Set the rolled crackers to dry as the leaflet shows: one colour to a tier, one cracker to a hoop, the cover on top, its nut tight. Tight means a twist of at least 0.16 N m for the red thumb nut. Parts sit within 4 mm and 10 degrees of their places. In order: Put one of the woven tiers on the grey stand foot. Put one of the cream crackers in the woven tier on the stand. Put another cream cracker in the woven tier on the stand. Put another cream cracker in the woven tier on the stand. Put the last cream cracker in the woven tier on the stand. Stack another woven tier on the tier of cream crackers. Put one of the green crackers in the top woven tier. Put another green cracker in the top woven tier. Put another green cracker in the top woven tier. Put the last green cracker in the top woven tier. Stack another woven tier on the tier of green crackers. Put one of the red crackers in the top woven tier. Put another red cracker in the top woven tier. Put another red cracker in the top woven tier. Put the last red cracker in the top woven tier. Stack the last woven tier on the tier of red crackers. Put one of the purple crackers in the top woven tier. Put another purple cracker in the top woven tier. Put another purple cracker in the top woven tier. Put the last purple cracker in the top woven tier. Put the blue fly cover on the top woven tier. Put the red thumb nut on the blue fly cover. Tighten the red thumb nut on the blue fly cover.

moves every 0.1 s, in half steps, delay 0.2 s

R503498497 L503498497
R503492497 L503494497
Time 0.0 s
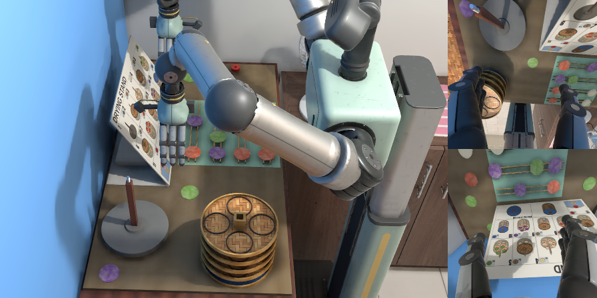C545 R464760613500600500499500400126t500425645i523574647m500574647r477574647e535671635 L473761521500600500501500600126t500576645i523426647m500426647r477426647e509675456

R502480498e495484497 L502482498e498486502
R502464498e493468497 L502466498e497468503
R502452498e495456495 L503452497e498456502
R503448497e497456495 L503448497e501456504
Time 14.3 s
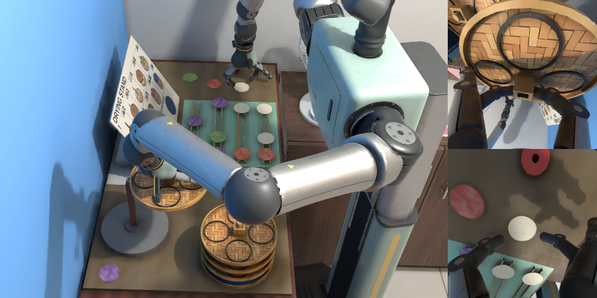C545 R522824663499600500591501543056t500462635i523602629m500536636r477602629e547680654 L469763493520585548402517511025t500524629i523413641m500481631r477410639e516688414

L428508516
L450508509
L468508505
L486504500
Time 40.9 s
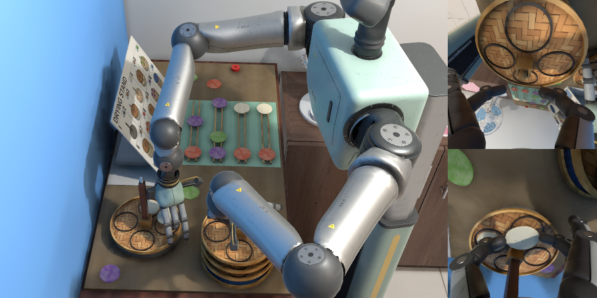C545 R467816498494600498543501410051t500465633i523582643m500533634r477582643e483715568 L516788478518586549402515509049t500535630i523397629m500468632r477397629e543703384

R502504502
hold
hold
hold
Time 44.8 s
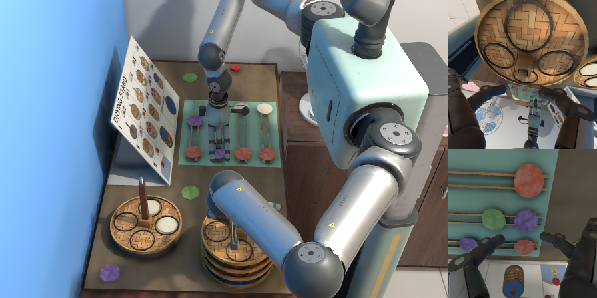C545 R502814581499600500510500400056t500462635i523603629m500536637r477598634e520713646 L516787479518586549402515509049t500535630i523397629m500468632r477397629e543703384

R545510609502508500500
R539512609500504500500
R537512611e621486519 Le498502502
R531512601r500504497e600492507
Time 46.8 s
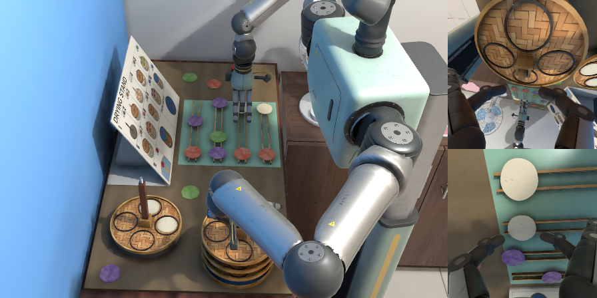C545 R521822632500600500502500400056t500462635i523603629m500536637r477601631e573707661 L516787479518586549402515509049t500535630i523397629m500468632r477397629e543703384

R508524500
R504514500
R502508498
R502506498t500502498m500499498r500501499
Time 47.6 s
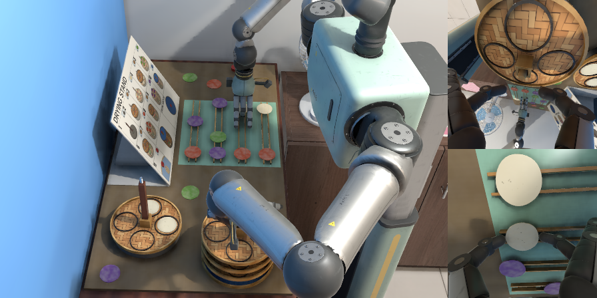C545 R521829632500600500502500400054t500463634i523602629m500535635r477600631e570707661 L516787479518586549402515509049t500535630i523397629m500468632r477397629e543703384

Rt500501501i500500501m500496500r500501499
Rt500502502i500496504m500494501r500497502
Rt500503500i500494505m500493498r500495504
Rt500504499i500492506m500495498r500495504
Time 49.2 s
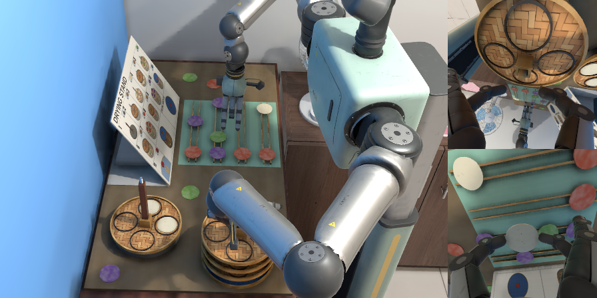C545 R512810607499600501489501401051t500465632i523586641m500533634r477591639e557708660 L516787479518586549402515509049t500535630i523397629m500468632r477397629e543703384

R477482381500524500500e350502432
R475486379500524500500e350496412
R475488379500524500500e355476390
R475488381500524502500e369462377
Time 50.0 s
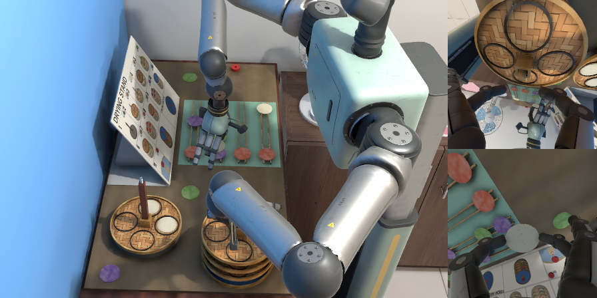C545 R499803556498600502455501411051t500465632i523582643m500534634r477591639e498704624 L516788479518586549402515509049t500535630i523397629m500468632r477397629e543703384

R473494383500524500500e460482369
R467492381500522502500e470478371
R461498383500522502500e481494382
R455498381498524502500e491506386
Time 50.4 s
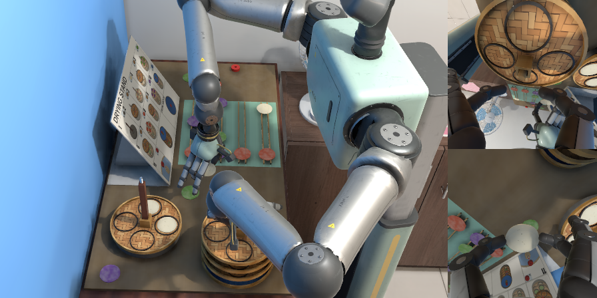C545 R493802530498600503440501420051t500465632i523582643m500534634r477591639e485699595 L516788479518586549402515509049t500535630i523397629m500468632r477397629e543703384

R451502385500524502500
R445502393500522502500
R433506402500524502500
R422512414500524502500
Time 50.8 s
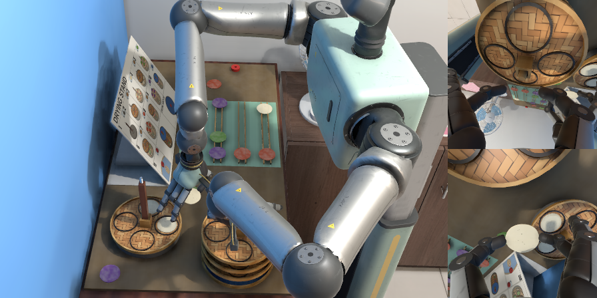C545 R482802504498600505427501432051t500465632i523582643m500534634r477591639e482699570 L516788478518586549402515509049t500535630i523397629m500468632r477397629e543703384

R412522430498522502500
R405534447498522502500e528536413
R413546470500520502500e532544419
R430550488500518504500e530554433
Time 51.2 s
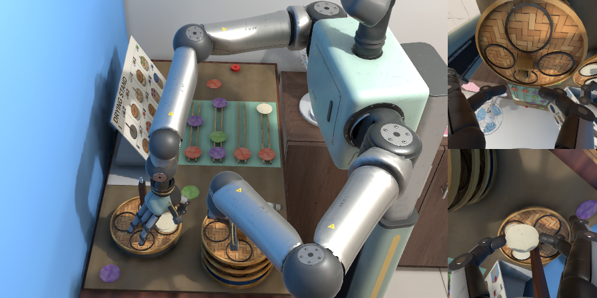C545 R465806486499600505416502446051t500465632i523582643m500534634r477591639e486704549 L516787478518586549402515509049t500535630i523397629m500468632r477397629e543703384

R456548501500514504500e525552455
R478540507500508504500e519542473
R492520508
R500506506
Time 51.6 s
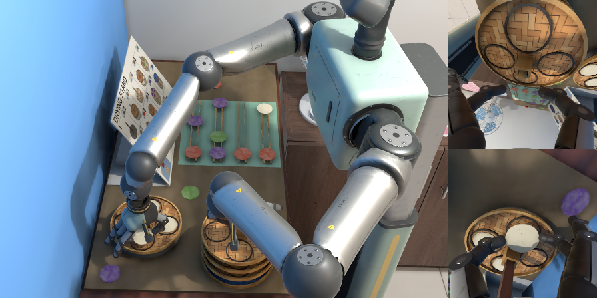C545 R452817482499600506410502457051t500465632i523582643m500534634r477591639e492714535 L516788478518586549402515509049t500535630i523397629m500468632r477397629e543703384

hold
hold
hold
hold
R502498508
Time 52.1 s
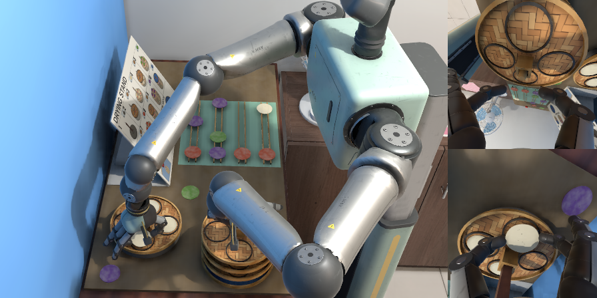C545 R451819483498600506410501457051t500465632i523582643m500534634r477591639e493717534 L516787478518586549402515509049t500535630i523397629m500468632r477397629e543703384

R502498510
hold
R504498504t500503500m500494498
hold
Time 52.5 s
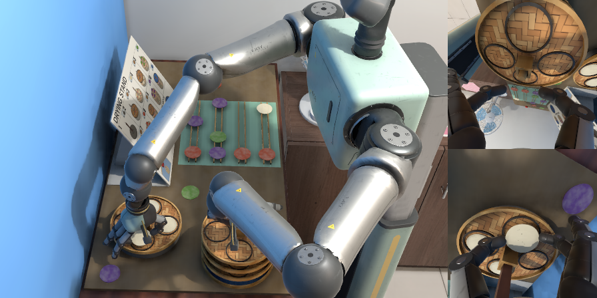C545 R451819484498600506410501457051t500465632i523582643m500534634r477591639e492716535 L516787478518586549402515509049t500535630i523397629m500468632r477397629e543703384

hold
R506500504500504500500
R506504502500506500500
R506504502
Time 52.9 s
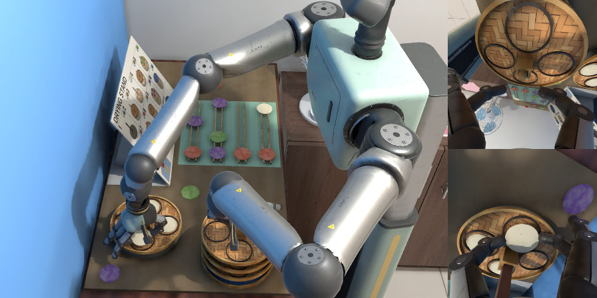C545 R451819484498600506410501457051t500464632i523582643m500533634r477591639e492716535 L516787478518586549402515509049t500535630i523397629m500468632r477397629e543703384

R506502504t500503500m500496499
Rt500501500m500499500
Rt500500501m500500501
Rt500499501m500500501
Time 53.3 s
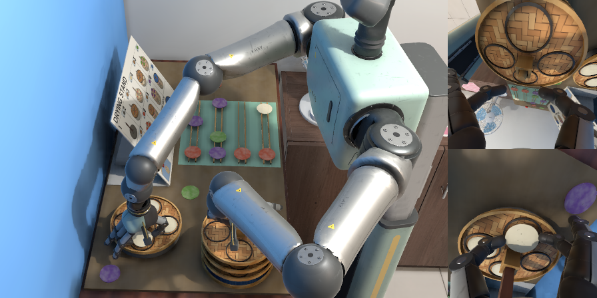C545 R452820484498600506409501460051t500464633i523582643m500533634r477591639e492717534 L516787478518586549402515509049t500535630i523397629m500468632r477397629e543703384

R502496504m500499500
R504494504m500499501
R506492502t500497504m500501504
R514476502t500496504m500503505
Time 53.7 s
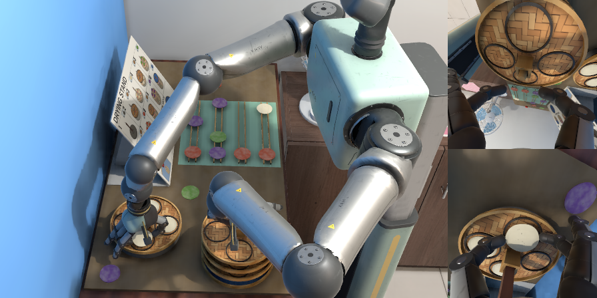C545 R452820484498600507409501459053t500463633i523582643m500534635r477591639e492717535 L516787478518586549402515509049t500535630i523397629m500468632r477397629e543703384

R526460503498496500500t500499502i500501499m500501502
R546446511498490500500t500501499i500510494m500500499r500506495
R567440520498484498500i500512493r500509493
R581438532498482498500i500515490r500508494e476438563
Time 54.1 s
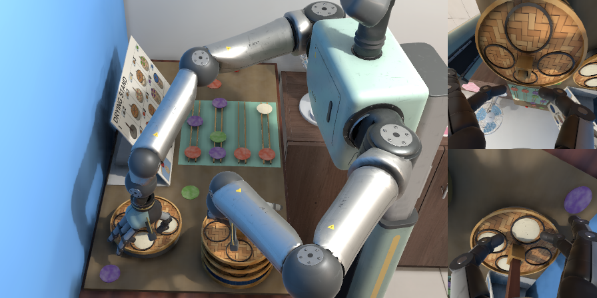C545 R456814483498600506410500457058t500461637i523582642m500536639r477591639e490713538 L516788478518585549402515509049t500535630i523397629m500468632r477397629e543703384

R591440546498480498500i500511492r500505496e480428571
R592446562498478496500i500508494r500504496
R584458574498478496500i500505496r500504496
R570470588498480496500
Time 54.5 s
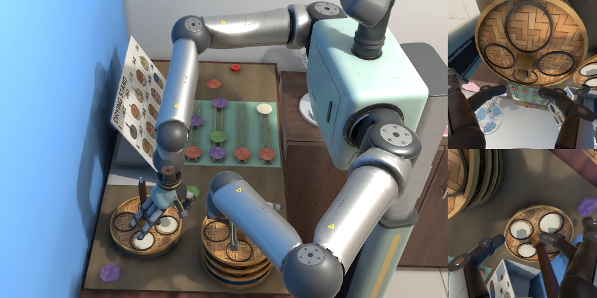C545 R473801491497600503417499445056t500462635i523598632m500536637r477598633e485701553 L516788478518585549402515509049t500535630i523397629m500468632r477397629e543703384

R561478602498480496500i500502499e497480596
R551486611498478496500e503482604
R543496619498478496500e511490610
R533506619500480496500r500501500
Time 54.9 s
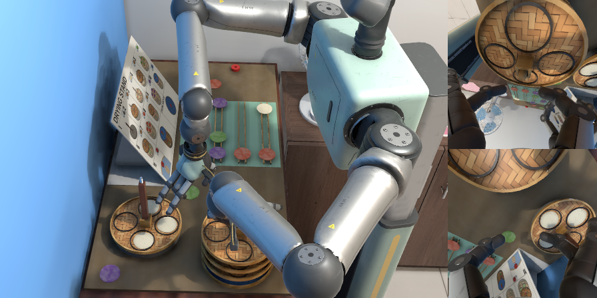C545 R488795510498600501426499432056t500462635i523603629m500536637r477602630e483695573 L516787478518585549402515509049t500535630i523397629m500468632r477397629e543703384

R527510617500480496500
R521510615500478496500
R521510617498478496500
R521512617498480498500e557506617
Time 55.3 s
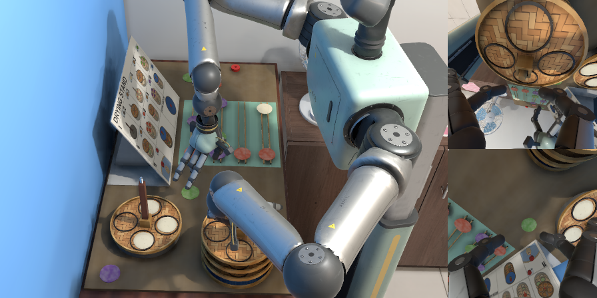C545 R494796535500600500438500421056t500462635i523603629m500536637r477603629e486694598 L516787479518586549402515509049t500535630i523397629m500468632r477397629e544703384

R521516617500480498500e567516616
R525516613500480496500e579528612
R531520611500478496500e589530604
R539520609500478498500e601528597
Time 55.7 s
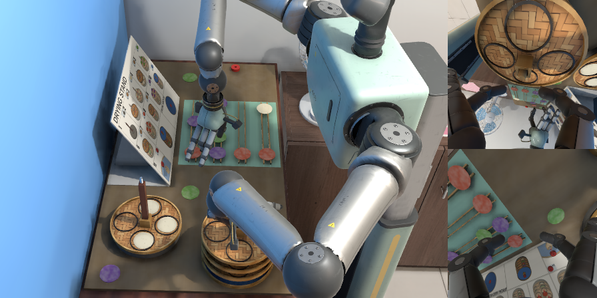C545 R498799560502600498451500413056t500462635i523603629m500536637r477603629e499696625 L516787479518586549402515509049t500535630i523397629m500468632r477397629e543703384

R547520607500478498500e612528591
R553520605500480498500e622528579
R557524607500480498500e636532568
R559526598500478498500
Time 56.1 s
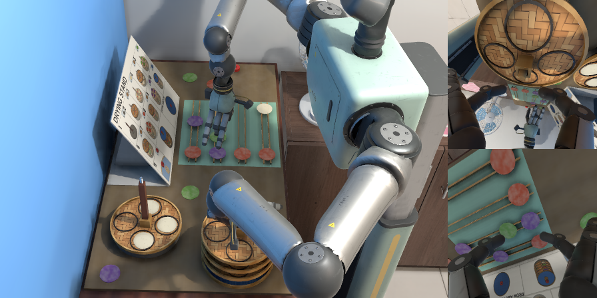C545 R507804584505600498466499406056t500462635i523603629m500536637r477603629e522703647 L516787479518586549402515509049t500535630i523397629m500468632r477397629e543703384

R561524594500478496500e633528538
R565524594500478496500e629506527
R569524594502478498500e620488513
R572526592502478498500e614480505
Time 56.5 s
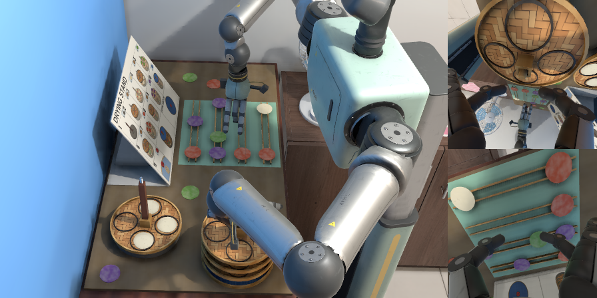C545 R520809605507600497481499402056t500462635i523603629m500536637r477603629e553710660 L516787479518586549402515509049t500535630i523397629m500468632r477397629e543703384

R568526586502480498500
R564530572502484498500
R556534559500488498500
R537534539
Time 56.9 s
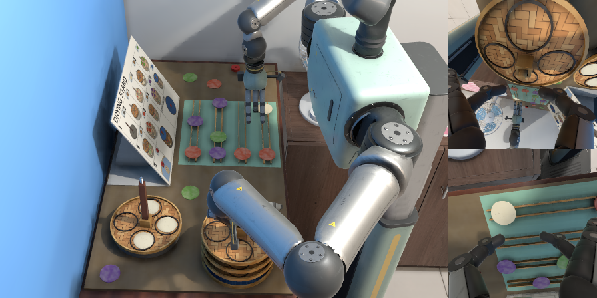C545 R535815625510600499496500400056t500462635i523603629m500536637r477603629e578707661 L516787479518586549402515509049t500535630i523397629m500468632r477397629e543703384

R523530523e516504500
R510518510
R504504502
hold
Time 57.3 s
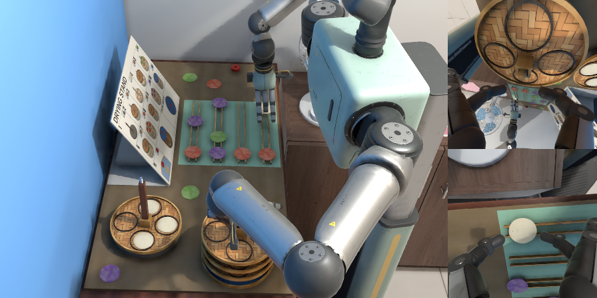C545 R542823633511599499500499400056t500462635i523603629m500536637r477603629e586705660 L516787479518586549402515509049t500535630i523397629m500468632r477397629e543703384

hold
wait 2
R502498498
R502498494
hold
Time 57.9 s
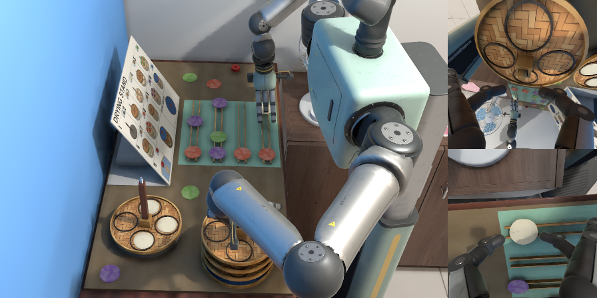C545 R542823633510599499500499400056t500462635i523603629m500536637r477603629e587706659 L516787479518586549402515509049t500535630i523397629m500468632r477397629e543703384

hold
R502500498500500502500
R500512498500500506500
R500522498502500510500
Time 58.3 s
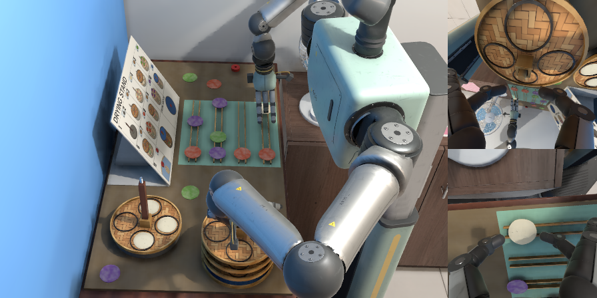C545 R542823632510599499500499400056t500462635i523603629m500536637r477603629e586706660 L516787479518586549402515509049t500535630i523397629m500468632r477397629e543703384

R500520498502500508500
R502514498
R500508500
R500506500t500502498m500499498
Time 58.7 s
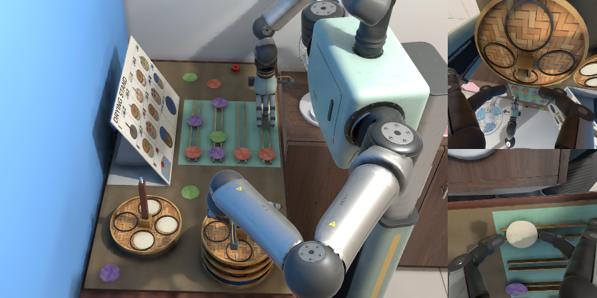C545 R541827632506600500500500400056t500462635i523603629m500536637r477603629e587706659 L516787479518586549402515509049t500535630i523397629m500468632r477397629e543703384

R502506498t500502499m500499500
R504506498t500504499i500498502m500495499r500497503
Rt500504499i500494505m500494499r500494505
R502500500i500492506r500494505
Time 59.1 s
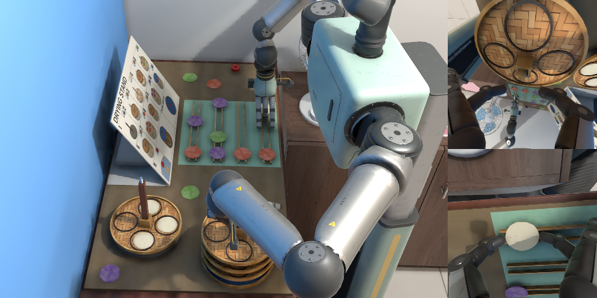C545 R541829632505600500500500400054t500463634i523603629m500535636r477603629e586706660 L516787479518586549402515509049t500535630i523397629m500468632r477397629e543703384

Ri500493506r500494505
R502500500i500494505r500494505
Ri500493505r500494505
Rt500503499i500496502m500495498r500496503
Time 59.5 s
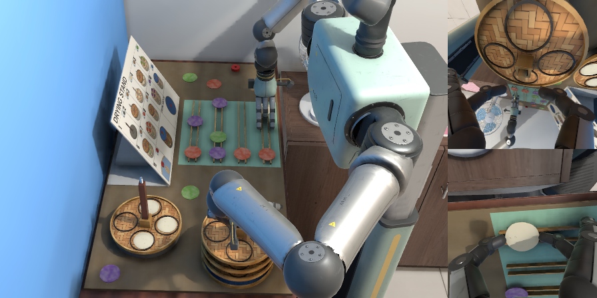C545 R541829632505600500500500400051t500464633i523595636m500534636r477596635e586706660 L516787479518586549402515509049t500535630i523397629m500468632r477397629e543703384

hold
R500498498i500497502
R498486494i500494504
R492470488e506500500
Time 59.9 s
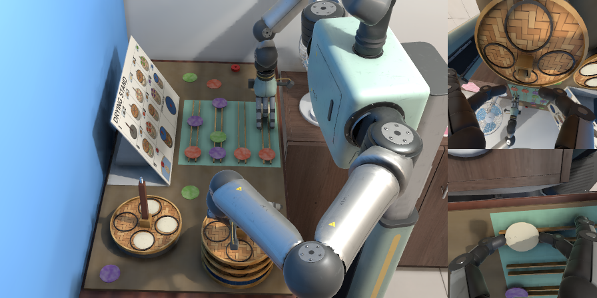C545 R541829632505600500500500400051t500464633i523590639m500533635r477593637e586706660 L516787479518586549402515509049t500535630i523397629m500468632r477397629e543703384

R479460473i500497501e492504502
R461454455
R444454439t500504499i500499500
R430456428i500498501
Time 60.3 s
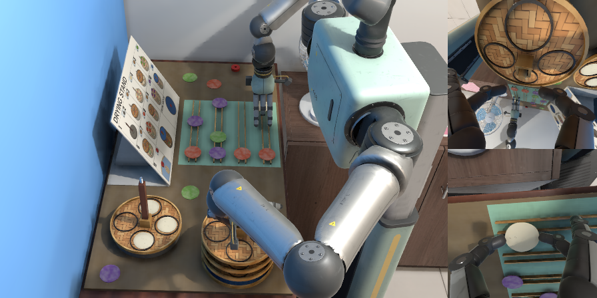C545 R538823628505600500500500400051t500464633i523584642m500533635r477592638e586707660 L516787479518586549402515509049t500535630i523397629m500468632r477397629e543703384

R424458422
R422458418
R426458422500504500500
R426456420500506500500
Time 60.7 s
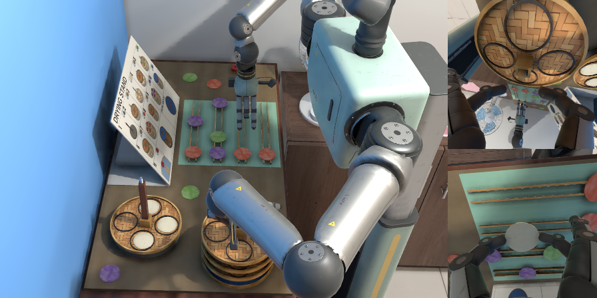C545 R522813613505600500500500400051t500465633i523583643m500534635r477592638e566708661 L516788479518586549402515509049t500535630i523397629m500468632r477397629e543703384

R424454422500510500500
R420452422500512500500
R420454420500512500500e387480449
R420454418498512500500e390460437 Le500500500
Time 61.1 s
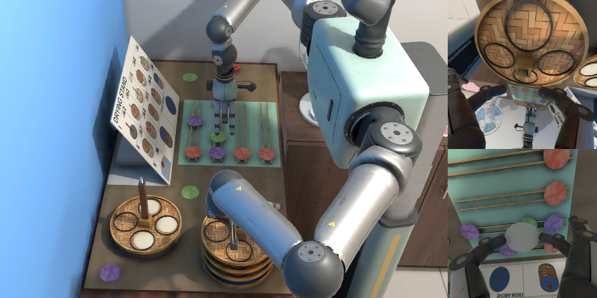C545 R505804596505600500494501400051t500465633i523583643m500534635r477592638e539709656 L516787479518586549402515509049t500535630i523397629m500468632r477397629e543703384

R426456420500512500500e400446433
R430454420500512502500e412436426
R430458420500512502500e420446420
R426460420500512500500e428450414
